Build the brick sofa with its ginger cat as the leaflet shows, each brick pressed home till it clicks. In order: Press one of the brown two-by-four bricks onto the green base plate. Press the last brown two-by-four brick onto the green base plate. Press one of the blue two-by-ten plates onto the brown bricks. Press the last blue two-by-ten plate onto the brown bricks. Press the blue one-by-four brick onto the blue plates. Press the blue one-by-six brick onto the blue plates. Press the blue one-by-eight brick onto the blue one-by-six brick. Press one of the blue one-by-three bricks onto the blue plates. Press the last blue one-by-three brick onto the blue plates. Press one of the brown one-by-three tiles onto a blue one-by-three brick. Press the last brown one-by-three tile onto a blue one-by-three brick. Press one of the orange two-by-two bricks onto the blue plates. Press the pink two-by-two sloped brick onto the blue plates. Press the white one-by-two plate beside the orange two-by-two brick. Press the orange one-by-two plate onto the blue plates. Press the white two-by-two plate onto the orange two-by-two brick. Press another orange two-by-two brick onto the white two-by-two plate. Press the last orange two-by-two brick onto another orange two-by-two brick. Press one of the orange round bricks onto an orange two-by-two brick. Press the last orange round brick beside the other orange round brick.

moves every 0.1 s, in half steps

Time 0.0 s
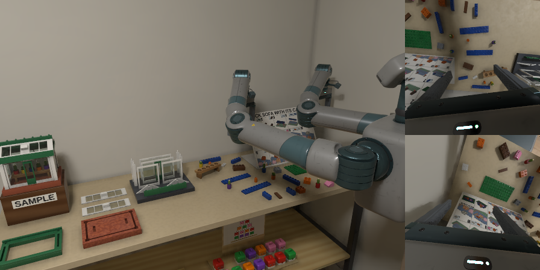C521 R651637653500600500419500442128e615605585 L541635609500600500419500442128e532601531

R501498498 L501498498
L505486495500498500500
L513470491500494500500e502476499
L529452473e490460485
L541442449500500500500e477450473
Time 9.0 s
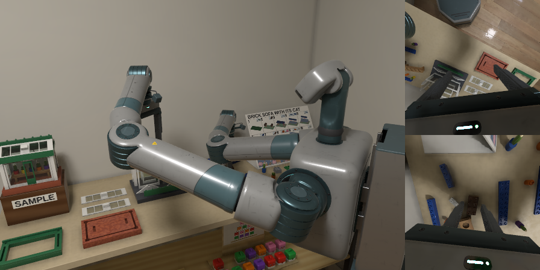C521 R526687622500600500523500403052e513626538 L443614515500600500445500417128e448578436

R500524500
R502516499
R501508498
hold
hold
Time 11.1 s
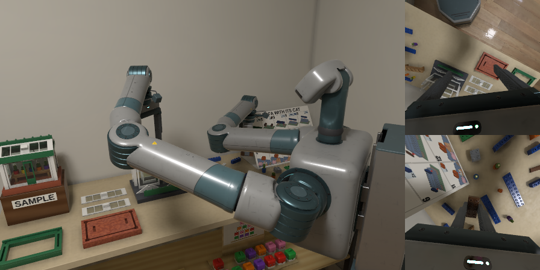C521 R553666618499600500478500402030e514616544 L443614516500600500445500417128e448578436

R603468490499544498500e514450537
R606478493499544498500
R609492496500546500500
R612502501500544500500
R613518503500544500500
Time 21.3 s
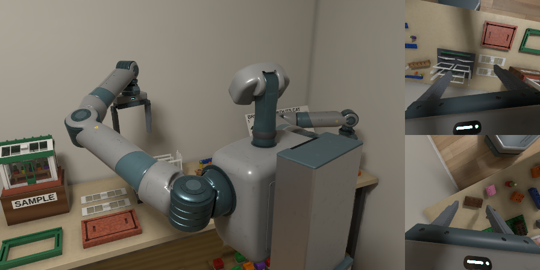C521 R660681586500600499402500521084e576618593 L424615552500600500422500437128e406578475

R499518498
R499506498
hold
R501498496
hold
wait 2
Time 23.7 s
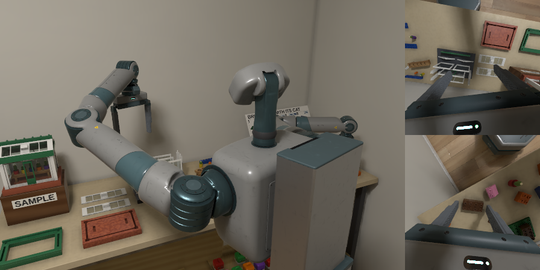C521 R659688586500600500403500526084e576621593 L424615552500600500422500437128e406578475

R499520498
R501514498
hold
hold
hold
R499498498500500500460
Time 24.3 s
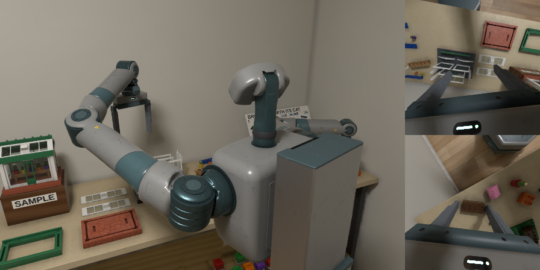C521 R659691586500600500403500526084e576623593 L424615552500600500422500437128e406578475

R499498498500500500460
R499498498500500500460
R501496498500500500490
R501496498500500500490
R501496498500500500490
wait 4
R499478496
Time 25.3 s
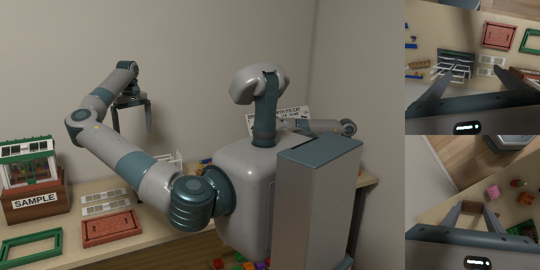C521 R659690586500600500403500526062e576623593 L424615552500600500422500437128e406578475

R498456499502502501500
R489432516502514501500
R480418534500526500500
R471414550500536500500
R468420560500540500500
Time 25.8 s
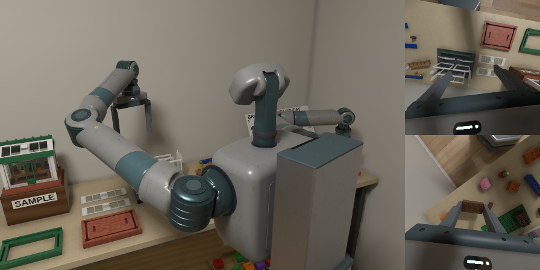C521 R657677591500600500408500538062e573615593 L424615552500600500422500437128e406578475

R464438567500542500500
R463460573500542500500
R461488578502542501500
R462510581502542501500
R467524578502542501500
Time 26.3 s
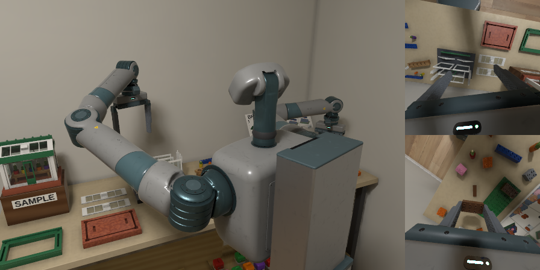C521 R648669608500600499425500567062e566610593 L424615552500600500422500437128e406578475

R473530571502542501500
R481532565502542499500
R485532560502542499500
R487532554502540501500
R488532549502536501500
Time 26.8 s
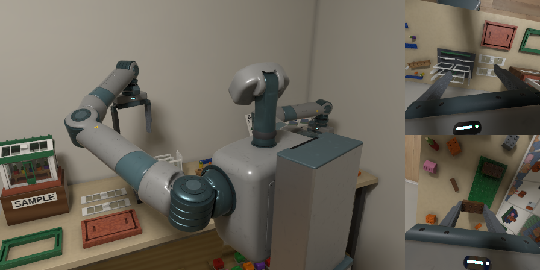C521 R643677624500600499451501587062e565614593 L424615552500600500422500437128e406578475

R493536533502526501500
R495540517502516501500
R498532506
R500520500
R501508498
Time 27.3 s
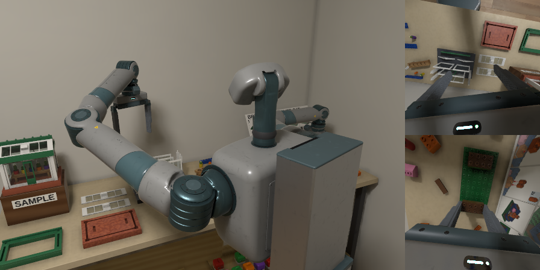C521 R643685629500600500462500593062e566617593 L424615552500600500422500437128e406578475

hold
R499500498
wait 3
R501496496
hold
hold
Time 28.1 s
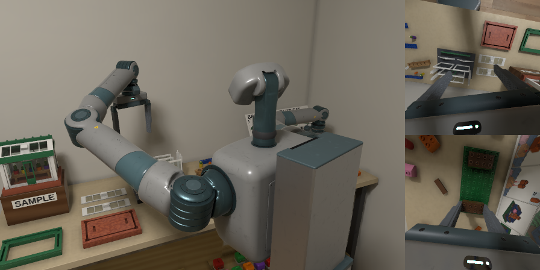C521 R643686629500600500462500593062e566618593 L424615552500600500422500437128e406578475

hold
R502500501
R503502503
R503504503
R502506501
R501506498
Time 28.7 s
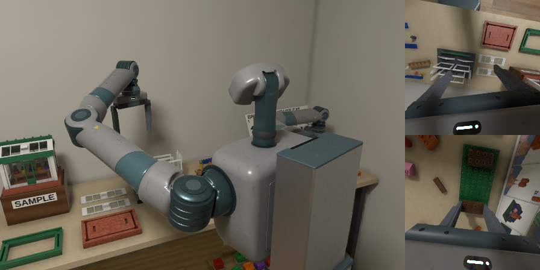C521 R643687630500600500462500593062e567619593 L424615552500600500422500437128e406578475

R499506498
hold
hold
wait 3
R498498499
R498498501
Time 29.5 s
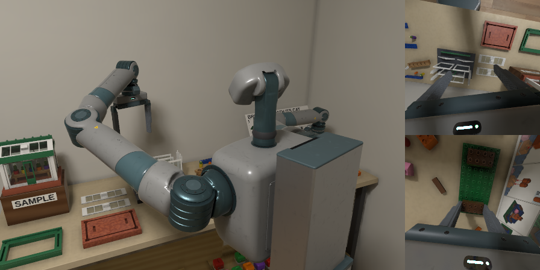C521 R643688630500600500462500593062e567619592 L424615552500600500422500437128e406578475

R496498501
R496500501
R498504499
R499508498
R499514498
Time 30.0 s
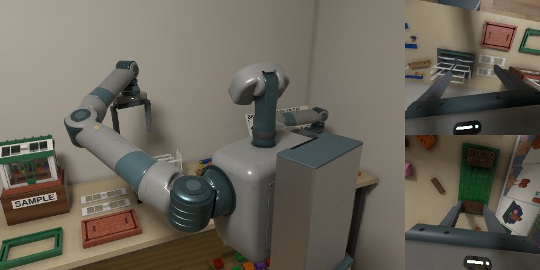C521 R643688630500600500462500593062e567619592 L424614552500600500422500437128e406578475

R499520498500500500500
R499524498
R499528498
R499530498
R499522498
R499510498
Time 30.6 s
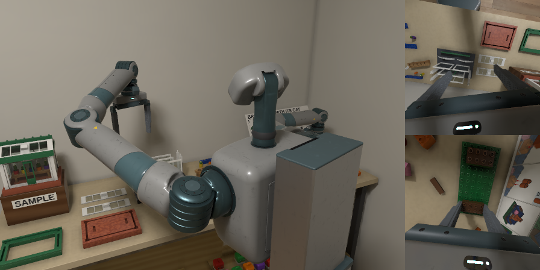C521 R643689630501600501462500593062e567620592 L423615552500600500422500437128e406578475

R499500498
R499496498
hold
hold
hold
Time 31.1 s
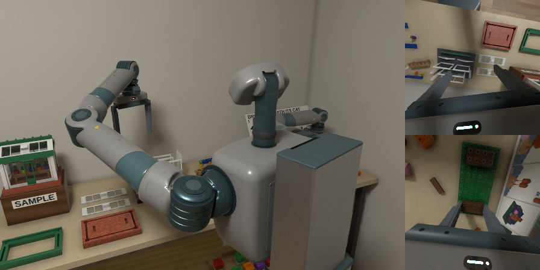C521 R642689630500600500462500593062e566620592 L424615552500600500422500437128e406578475

hold
R501496498
R501496498500500500514
R501496498500500500509
hold
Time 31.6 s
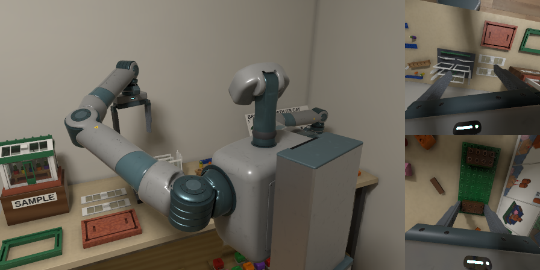C521 R642689630500600500462500593071e567620592 L424615552500600500422500437128e406578475

hold
R499492498
R499474498
R498450491
R496422476
R495406453e477450500
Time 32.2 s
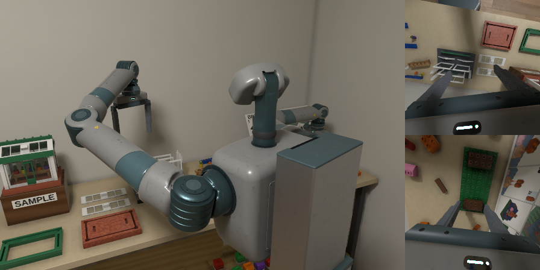C521 R642682629500600500462500593071e566616593 L424615552500600500422500437128e406578475

R490408426e465450498
R489426416e462454495
R490458439e472446496 Le505508505
R496480470e487430496
Re497416495
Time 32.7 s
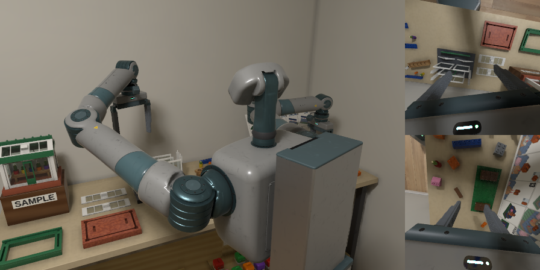C521 R640668616500600501462499593071e559603592 L424614552500600500422500437128e406578475

R499498496e504414493
R499496498e507418491
Re510418488
Re514420487
Re521422485
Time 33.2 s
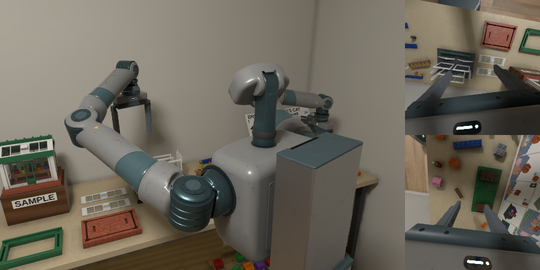C521 R640668616500600500462500593071e562583590 L424615552500600500422500437128e406578475

Re523426484
Re528428481
Re533430480
Re535434479
R497492489500500500480e531438478
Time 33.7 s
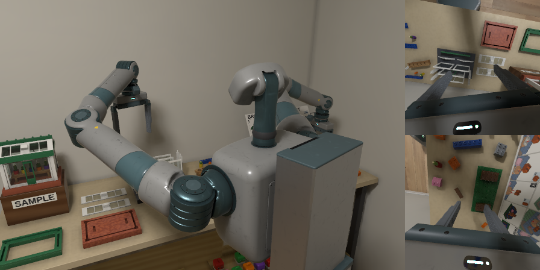C521 R640668616500600500462500593071e569566585 L424615552500600500422500437128e406578475

R488482453e508436471
R479472413e483434466
R463474388501498498500e461438462
R448484383500496500500e453446462
R434502390500494500500e448458464
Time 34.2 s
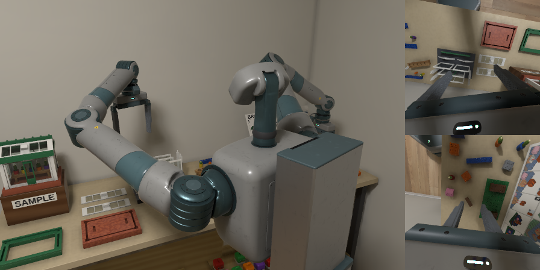C521 R635664599500600501461499592051e567550577 L424615552500600500422500437128e406578475

R425516398498494499500e447468468
R419530406498492499500e449476473
R413538413498492499500e453482476
R405542423498492501500
R401542432498492501500
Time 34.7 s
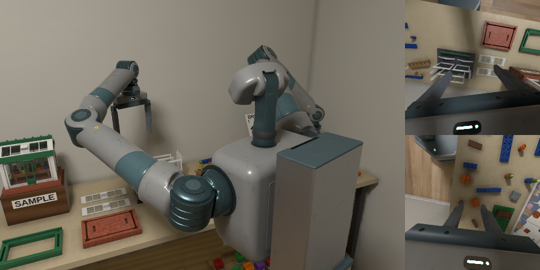C521 R616671578500600501456500590051e557543570 L424615552500600500422500437128e406578475

R392538449499492502500
R386530463500492500500
R378520482e399508461
R376512498e392508449
R375504514499498502500
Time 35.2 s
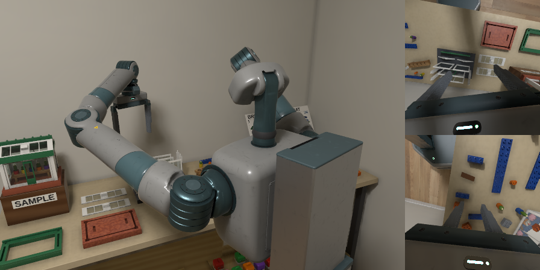C521 R593678572501600500452500588051e537544563 L424615552500600500422500437128e406578475

R380496528
R382488541
R384484550
R387482555e421518440
R389484560501502502500e430522447
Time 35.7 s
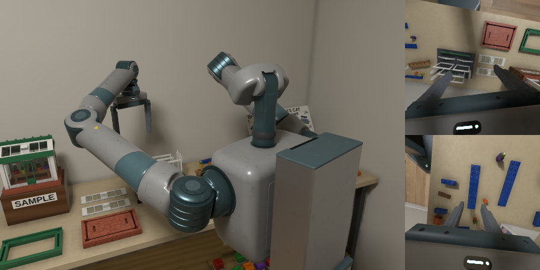C521 R563676581501600500451501587051e515547547 L424615552500600500422500437128e406578475

R391488563e438530455
R393496561e443538465
R399510555499502502500e452546480
R412526546e460548493
R441540531e474546509
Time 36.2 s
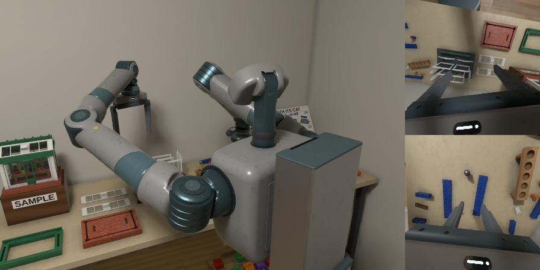C521 R540677594501600499453501588051e502555540 L424615552500600500422500437128e406578475

R470544518e489538518
R490536507e495528517
R499524502502500501500e499518512
R500510500
hold
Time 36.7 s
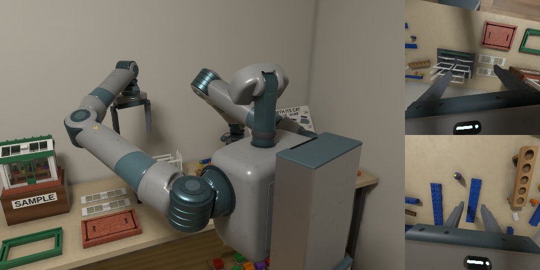C521 R535684597500600500453500588051e501561542 L424615552500600500422500437128e406578475

R502500499
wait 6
R502498499
hold
hold
R502502499
R501514498
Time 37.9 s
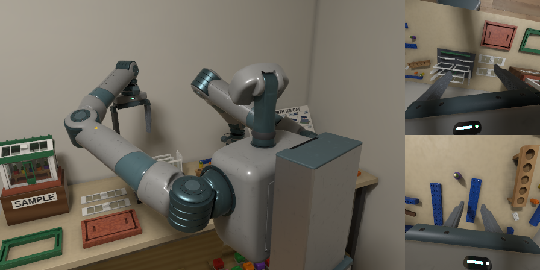C521 R536684597500600500453500588051e501561543 L424615552500600500422500437128e406578475

R499526498
R499532498
R499530498
R501524498
R501516498
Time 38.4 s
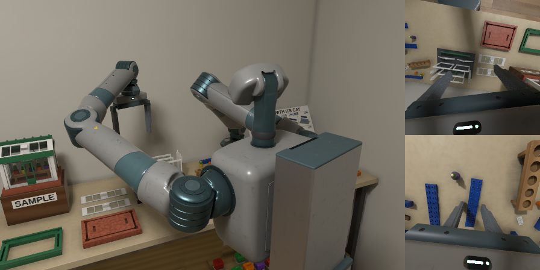C521 R535691597500600500453500588051e500565545 L424615552500600500422500437128e406578475

hold
hold
hold
R501498498500500500460
R501498498500500500460
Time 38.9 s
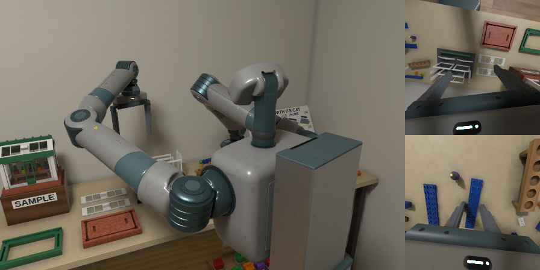C521 R535692597500600500453500588032e500566545 L424615552500600500422500437128e406578475

R502498499499500502460
R502498499499500502490
R502498499500502500490
R501500498500500500490
hold
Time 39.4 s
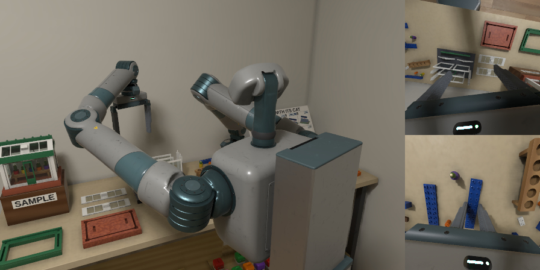C521 R535692597500600500453500588031e501566546 L424615552500600500422500437128e406578475

hold
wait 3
R501480498
R506458500e505476491
R527434508e518460495
R552424515e531454507
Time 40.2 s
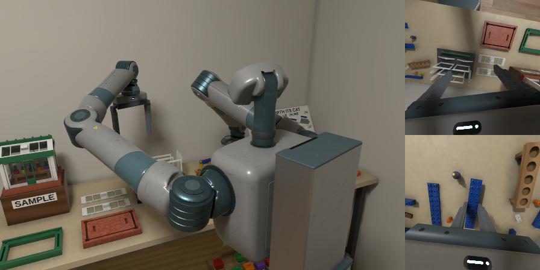C521 R536686597500600500453500588031e502561544 L424615552500600500422500437128e406578475

R582430525500498500500e548460528
R601444531e558468544
R613460534500498500500e567478556
R617468535e570482560
R619474534e574488561
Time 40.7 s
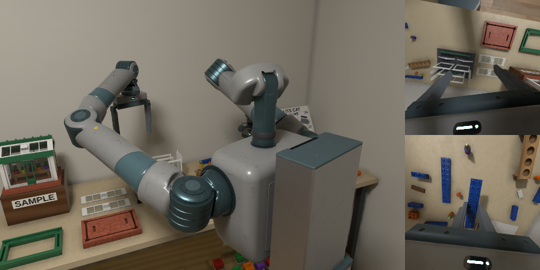C521 R558674604499600500452500587031e516553554 L424615552500600500422500437128e406578475

R620478532501504498500e575494559
R621488528501510498500e575504559
R620496526501516498500e574512561
R620508526501518498500e578522562
R620514530501518498500e580528562
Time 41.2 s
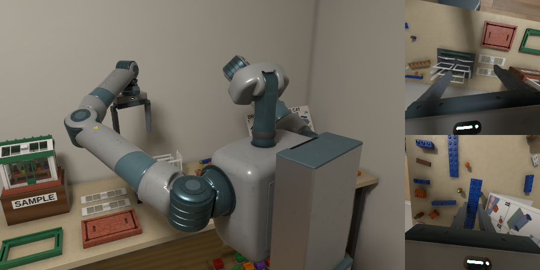C521 R585672611500600500459500591031e534552567 L424614552500600500422500437128e406578475

R619516534
R618516540502506499500
R615516543e589538552
R612516544502500501500e593538547
R607514541e588540542
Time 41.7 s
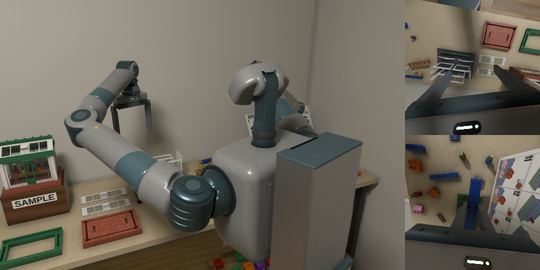C521 R611676621500600499464500593031e555560580 L424615552500600500422500437128e406578475

R595514537502496499500e579540535
R571518528e559538527
R549522518e540532520
R524520509
R510514503
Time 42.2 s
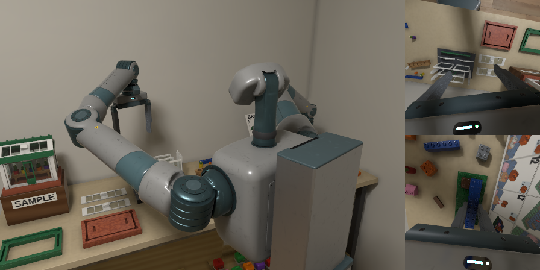C521 R627681627500600500462500593031e569567586 L424614552500600500422500437128e406578475

R501508498500500500500
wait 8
R499496498
hold
hold
R497498497
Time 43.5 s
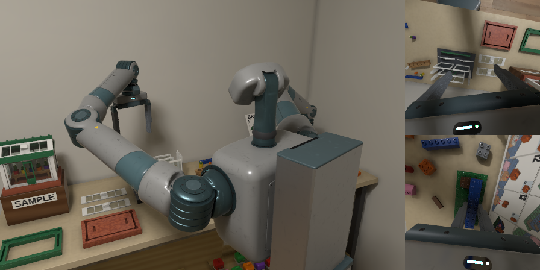C521 R627682627500600500462500593031e569568586 L424615552500600500422500437128e406578475

R494502498
R494504500
R496506499
R499506498
R501506498
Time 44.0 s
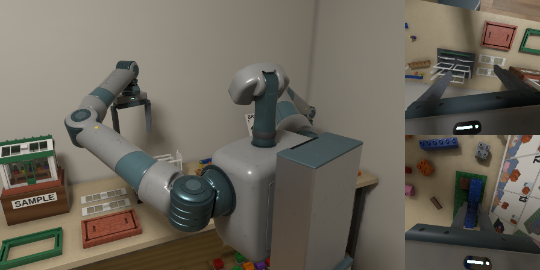C521 R626684628500600500462500592031e568569587 L424615552500600500422500437128e406578475

hold
R501500498
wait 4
R502500499
hold
R502500499
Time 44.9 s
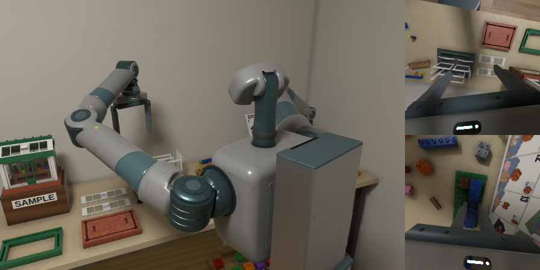C521 R626685628500600500462500593031e569570587 L424615552500600500422500437128e406578475

R502504499
R502510499
R501514498
R501520498
R501524498
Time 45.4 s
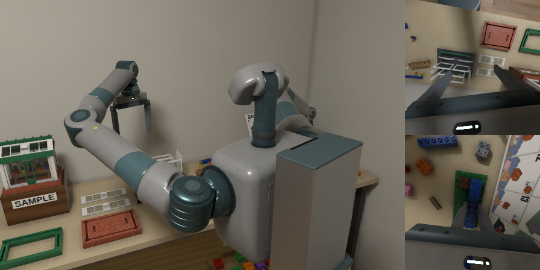C521 R626685628500600500462500593031e569570587 L424614552500600500422500437128e406578475

R501528498
R501524498
R502522499
R502512499
R502500499
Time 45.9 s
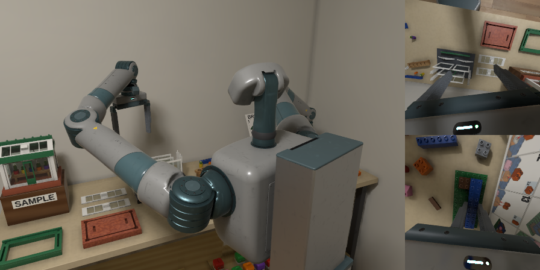C521 R626686628500600501462500592031e569571587 L423615552500600500422500437128e406578475

R501498498e501496498
R501496498
hold
hold
L499498496
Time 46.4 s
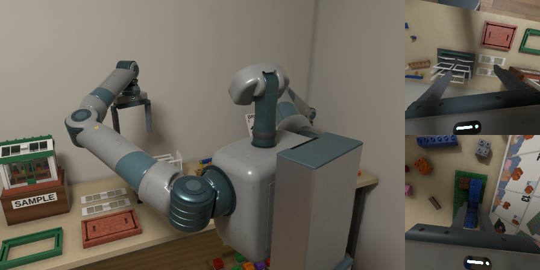C521 R627685628500600500462500592031e569570587 L424614552500600500422500437128e406578475

R499498498500502500514
R501498498500502500509
hold
hold
R499494496
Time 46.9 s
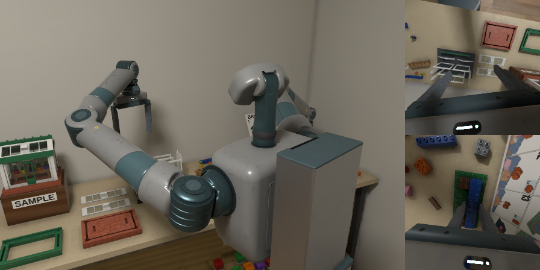C521 R627686628500600500463500593040e569570587 L424614552500600500422500437128e406578475

R492478491500498500500
R482462484
R452450465500496500500
R424448447500496500500e429442463
R403450433500492500500e414434451
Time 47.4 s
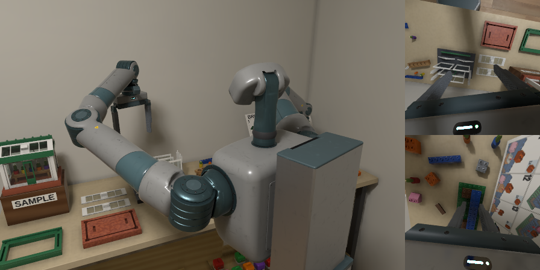C521 R617677622500600500461500592040e562562583 L424614552500600500422500437128e406578475

R396454427500490500506e412436444
R396462420500484500500e411442439
R396470419498478499500e416448437
R397484415498474499500
R396498412498474501500
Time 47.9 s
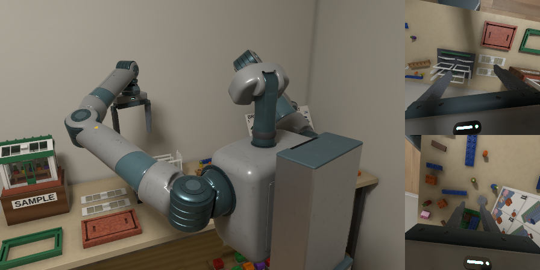C521 R594671604501600501447500585046e543547568 L424615552500600500422500437128e406578475

R397508410498482501500e430472440
R397516410498490501500
R398522413499500502500
R400524413499504502500e408512443
R403526418500508500500e395528439
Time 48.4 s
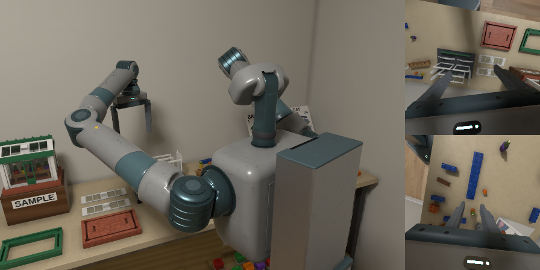C521 R570675585500600501444499583046e527543554 L424614552500600500422500437128e406578475

R410528422498510499500e402534441
R430530439e429530457
R452532455499506502500
R476528476
R491522489
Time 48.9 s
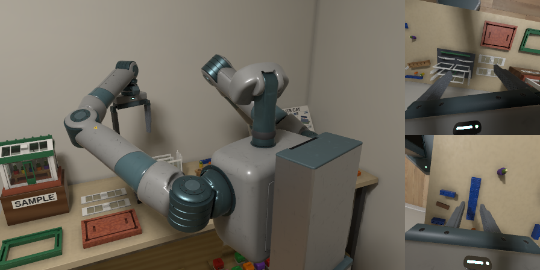C521 R558682574501600501448500585046e511549545 L424615552500600500422500437128e406578475

hold
hold
hold
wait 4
R502500501
hold
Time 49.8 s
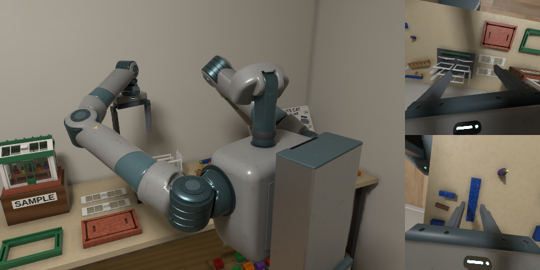C521 R557683574500600500448500585046e511550546 L424615552500600500422500437128e406578475

hold
R502500499
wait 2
R499512496
R496526493
R496534493
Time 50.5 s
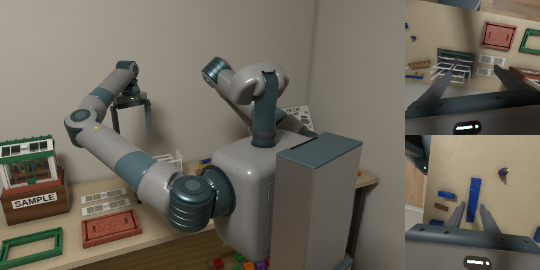C521 R557685574500600500448500585046e511552548 L424614552500600500422500437128e406578475

R497530495
R499522498
R501514498
hold
hold
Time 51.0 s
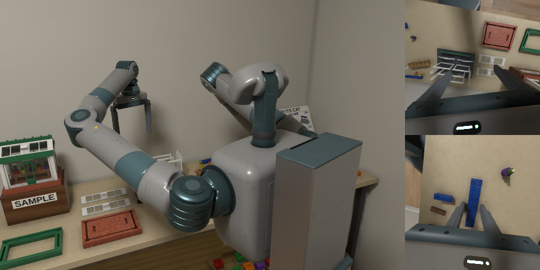C521 R557690574500600500448500585046e510556550 L424615552500600500422500437128e406578475

hold
R501500498500500500460
R501500498500500500460
R501500498500500500472
hold
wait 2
